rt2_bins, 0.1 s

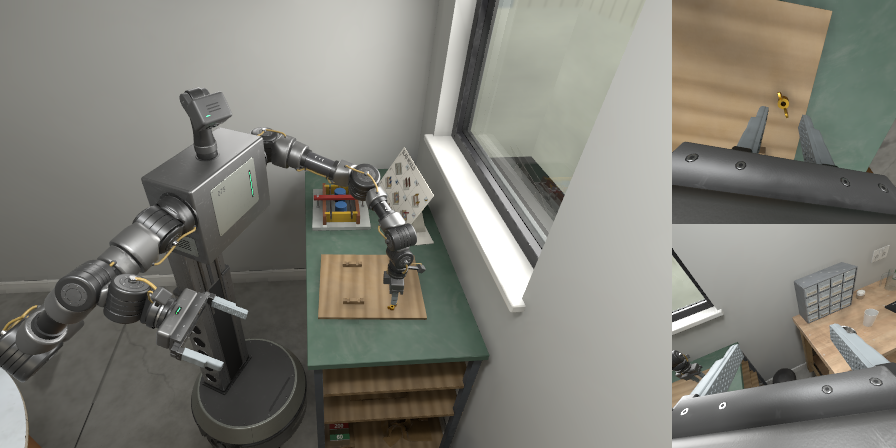R 461 -475 556, 93 21 -31, 21 -98 -1, 110. L 621 178 81, -1 0 -100, 34 -94 0, 40. Base. Camera 853 -840 1229, -33 71 -62, 91 42 0

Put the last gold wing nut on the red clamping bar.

0 128 128 128 128 128 128 0 128 128 127 128 128 128 163 128 128 128
